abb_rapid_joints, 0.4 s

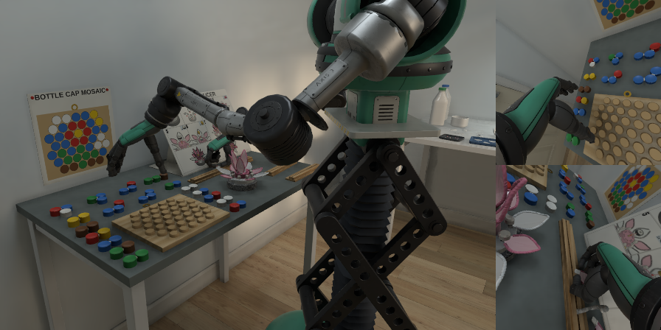R joints -13 36 12 83 68 -48 -50, 390 -434 12, 4 1 -100, 93 38 4, 8, tips 17 30 106, 18 63 107, 6 43 74, -10 40 66, -22 39 60. L joints 45 15 -56 85 14 -76 53, 549 14 166, 0 0 -100, -100 0 0, 96, tips 15 12 123, 21 -106 124, 4 -106 125, -13 -107 122, -28 -104 102. Torso joints 357. Base. Camera 279 882 476, 0 -95 -32, -100 0 1
T_ROB_R: MoveAbsJ [-12.5,35.9,11.6,83.5,67.6,-47.8,-49.9], vmax, fine, tool0;
T_ROB_R: g_MoveTo 8.0;
T_ROB_R: Set_thumb [17.4,30.3,106.2];
T_ROB_R: Set_index [18.0,63.3,107.4];
T_ROB_R: Set_middle [5.7,43.3,74.1];
T_ROB_R: Set_ring [-9.9,40.0,66.2];
T_ROB_R: Set_little [-21.7,39.1,60.0];
T_ROB_L: MoveAbsJ [44.6,15.1,-56.0,85.1,13.9,-76.3,52.9], vmax, fine, tool0;
T_ROB_L: g_MoveTo 96.0;
T_ROB_L: Set_thumb [15.1,12.0,123.1];
T_ROB_L: Set_index [21.1,-105.7,124.2];
T_ROB_L: Set_middle [4.0,-106.2,125.3];
T_ROB_L: Set_ring [-12.5,-106.9,121.6];
T_ROB_L: Set_little [-28.1,-104.4,102.2];
Set_torso [356.6];
Set_base [0.0,0.0,0.0];

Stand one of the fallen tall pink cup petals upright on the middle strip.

T_ROB_R: MoveAbsJ [-12.4,35.8,11.4,83.1,67.7,-47.7,-50.2], vmax, fine, tool0;
T_ROB_R: Set_thumb [17.4,30.3,106.0];
T_ROB_R: Set_index [17.9,63.5,107.4];
T_ROB_R: Set_middle [5.5,43.5,73.4];
T_ROB_R: Set_ring [-10.0,40.1,66.3];
T_ROB_R: Set_little [-21.3,39.6,59.8];
T_ROB_L: MoveAbsJ [44.6,15.1,-56.0,85.0,13.9,-76.2,52.9], vmax, fine, tool0;
Set_base [0.1,0.0,0.0];
